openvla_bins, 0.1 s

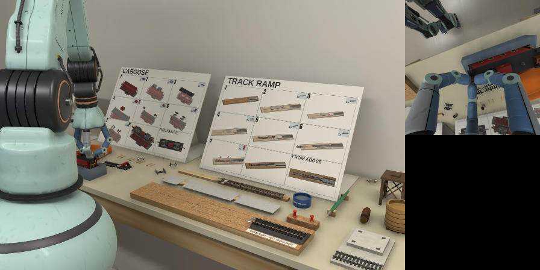R -320 62 1153, 2 96 29, -7 -29 95, 8, tips 0 -12 133, 10 6 133, -11 6 132. Base. Camera 451, -2 -96 -29

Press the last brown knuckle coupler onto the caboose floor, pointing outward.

128 129 128 128 128 128 0 128 128 128 128 128 128 128 128 128 128 128 128
